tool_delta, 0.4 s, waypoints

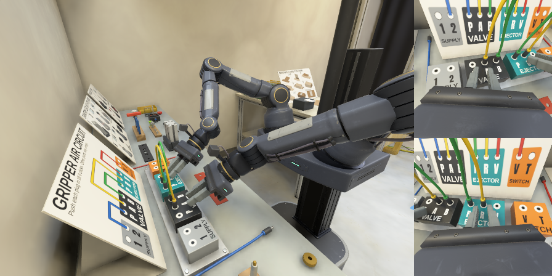R -145 393 556, -66 54 -52, -61 1 79, 20. L -60 388 422, -80 58 -13, -17 -1 99, 20. Base. Camera 468, -2 42 91, 100 4 0

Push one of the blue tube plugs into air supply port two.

R500467464512499491500 L485481438501470489500 B500500500
